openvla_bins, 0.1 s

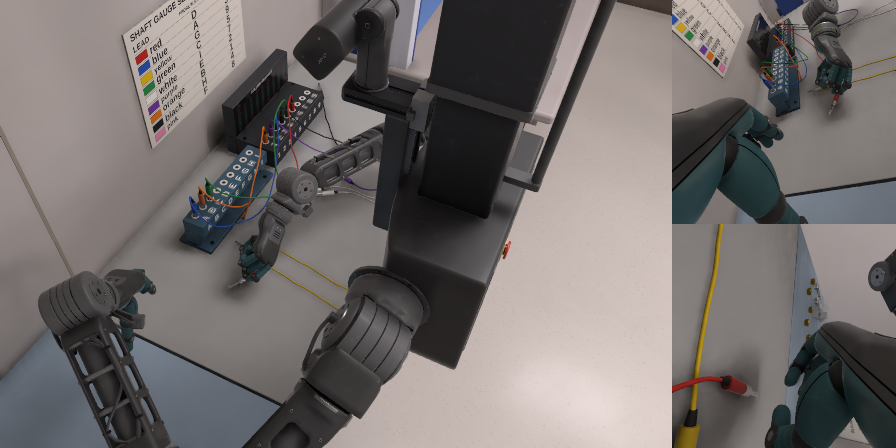R -213 96 1355, -79 49 36, 17 75 -64, 12, tips 17 28 107, 18 66 108, 6 44 74, -10 40 66. L -345 161 1064, -3 65 76, -10 75 -65, 96, tips 15 12 123, 21 -106 124, 4 -106 125, -13 -107 122. Base. Camera 1148, 3 -65 -76

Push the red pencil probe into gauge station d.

128 128 127 127 127 129 32 128 128 128 128 128 128 128 128 128 128 128 128 128 128 128 128 128 128 255 128 128 128 128 128 128 128 128 128 128 128 128 128 128 128
